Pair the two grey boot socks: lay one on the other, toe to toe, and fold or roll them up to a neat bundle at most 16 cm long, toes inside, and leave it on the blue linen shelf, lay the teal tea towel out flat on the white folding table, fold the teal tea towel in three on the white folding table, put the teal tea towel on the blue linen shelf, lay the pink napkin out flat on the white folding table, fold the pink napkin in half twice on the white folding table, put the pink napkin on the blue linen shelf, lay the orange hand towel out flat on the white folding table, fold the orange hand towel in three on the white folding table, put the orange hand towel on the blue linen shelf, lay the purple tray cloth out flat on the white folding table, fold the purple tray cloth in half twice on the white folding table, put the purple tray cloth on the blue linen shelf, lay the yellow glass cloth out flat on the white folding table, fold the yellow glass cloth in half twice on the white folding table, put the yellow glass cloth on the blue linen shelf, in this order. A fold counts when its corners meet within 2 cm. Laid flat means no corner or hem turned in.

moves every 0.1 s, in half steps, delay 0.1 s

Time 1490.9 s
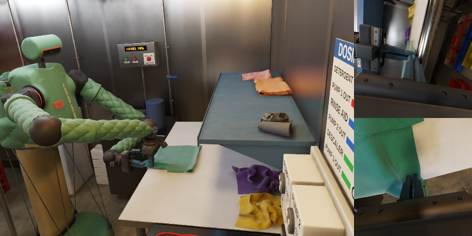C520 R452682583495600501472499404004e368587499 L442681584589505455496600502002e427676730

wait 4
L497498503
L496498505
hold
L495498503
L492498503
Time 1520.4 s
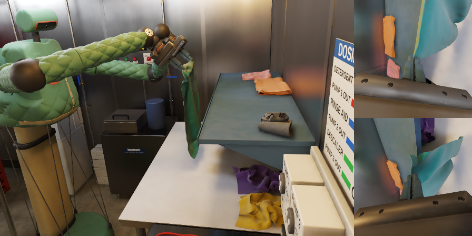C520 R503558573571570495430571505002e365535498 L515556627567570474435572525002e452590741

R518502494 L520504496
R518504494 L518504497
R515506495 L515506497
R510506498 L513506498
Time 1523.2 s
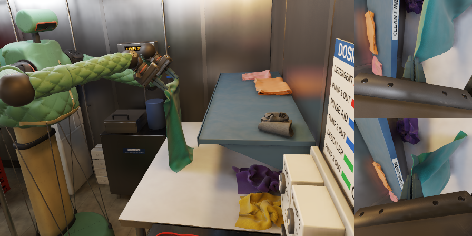C520 R480580580571570495430572505002e355545490 L492580633567569475435572524002e444607754

R459508515 L459508517500500503500
R461512514 L460510516
R464508514 L463508513
R465508510499500502500 L464510511
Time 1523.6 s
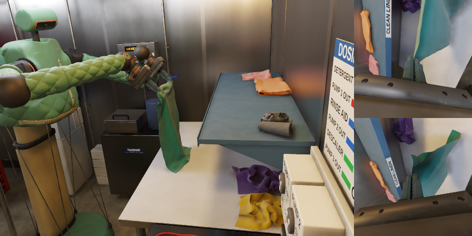C520 R472583582571571495430571505002e352546488 L483583637566570475434571524002e441609758

R467508508 L467512511502500501500
R465512510500500503500 L465512510
R464514511e495506496 L464514511
R463514513 L463512513
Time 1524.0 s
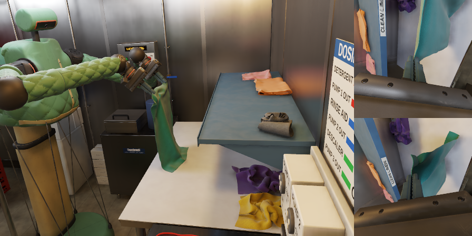C520 R465586584570571495429570505002e350547487 L476586639566571475434571525002e440611760

R461512514 L464512514
R463510516 L466510513500500503500
R466510513 L466512513
R467512511500500503500 L468512510
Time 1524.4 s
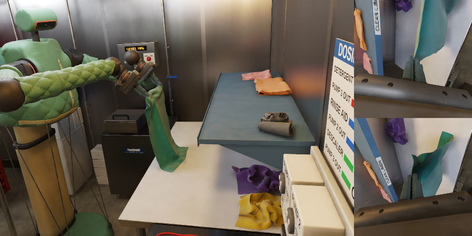C520 R457589587570571495429570505002e348548486 L469589641566571475433570525002e438613763

R468512510 L469512508
R474508509 L472510508
R478506507 L478508507
R484504507e503500503 L482506509502500501500
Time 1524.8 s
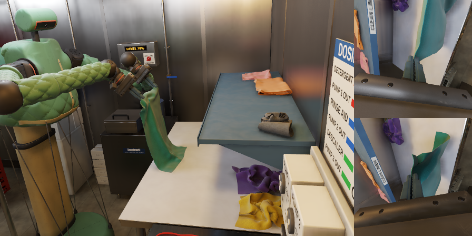C520 R451592589569572495428569505002e346550485 L462592642565571475433570525002e436615764

R488502505 L488502505
R492500503 L492500503
hold
hold
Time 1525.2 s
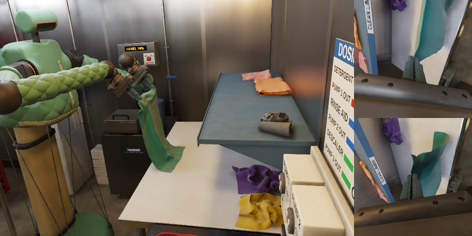C520 R448593589569572495428569505002e346550485 L460593643565572475433570525002e436617764

hold
hold
hold
hold
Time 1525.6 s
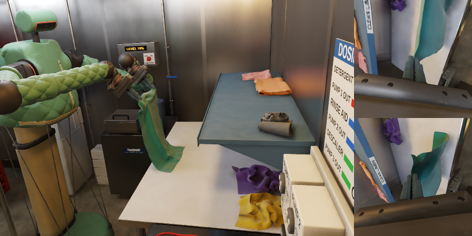C520 R448593589569572495428569505002e346550485 L460593643565572475433569525002e436617764

hold
hold
R497502503 L499504502
R497516503e507524504 L499516502e497522500
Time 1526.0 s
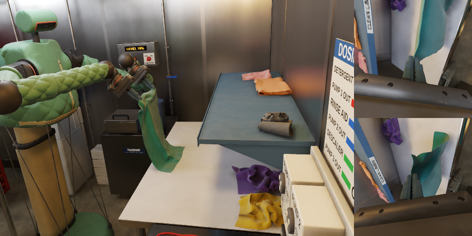C520 R448593589569572495428569505002e346550485 L460593643565572475433570525002e436617764

R497534503e506542502 L497532503e497538500
R499546502e506552502 L497544503e497548500
R499544502e506548502 L499544502e497546500
R497540500e506544502 L499540502e498542499
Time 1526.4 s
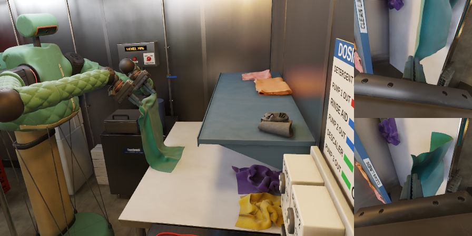C520 R448602589569572495428569505002e346557485 L460602643565572475433569525002e435624765

R496528502e506540502 L496530502e503538497
R496510502 L496510502
hold
R497496503
